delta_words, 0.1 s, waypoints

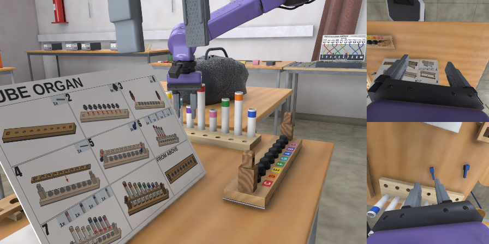R 1 222 887, 0 100 -1, -99 1 11, 36. L -17 2 344, 6 100 -3, -63 1 -77, 94. Base. Camera 330, -1 27 96, 100 2 0

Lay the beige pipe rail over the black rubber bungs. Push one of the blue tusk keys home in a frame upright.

R right 0 L left 9 up 3 away 15 tipnear 1 cw 11 tipright 6 B500500500
